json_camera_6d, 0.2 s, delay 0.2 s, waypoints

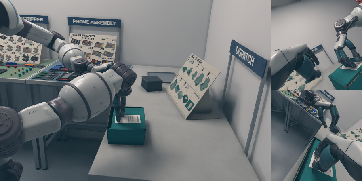R -76 110 1119, -4 93 36, 3 -36 93, 28, tips 21 34 154, 30 82 155, 6 82 155. L -85 -34 1267, 69 72 -8, -59 63 51, 22, tips 21 -37 153, 30 -79 154, 5 -79 155. Base. Camera 1447, 4 -93 -36
{"right": {"position": [-0.076, 0.110, 1.119], "rotation": [-0.999, -0.043, 0.012, 0.026, -0.355, 0.934], "gripper": 0.028, "thumb": [0.021, 0.034, 0.154], "index": [0.030, 0.082, 0.155], "middle": [0.006, 0.082, 0.155]}, "left": {"position": [-0.085, -0.034, 1.267], "rotation": [-0.414, 0.305, -0.858, -0.591, 0.627, 0.508], "gripper": 0.022, "thumb": [0.021, -0.037, 0.153], "index": [0.030, -0.079, 0.154], "middle": [0.005, -0.079, 0.155]}, "base": [0.000, 0.000, 0.000]}

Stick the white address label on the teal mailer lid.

{"right": {"position": [-0.076, 0.117, 1.124], "rotation": [-0.999, -0.047, 0.010, 0.027, -0.356, 0.934], "gripper": 0.028, "thumb": [0.022, 0.034, 0.154], "index": [0.030, 0.082, 0.155], "middle": [0.006, 0.083, 0.155]}, "left": {"position": [-0.084, -0.033, 1.268], "rotation": [-0.414, 0.304, -0.858, -0.592, 0.626, 0.507], "gripper": 0.023, "thumb": [0.021, -0.037, 0.153], "index": [0.030, -0.079, 0.154], "middle": [0.005, -0.078, 0.154]}, "base": [0.000, 0.001, 0.000]}
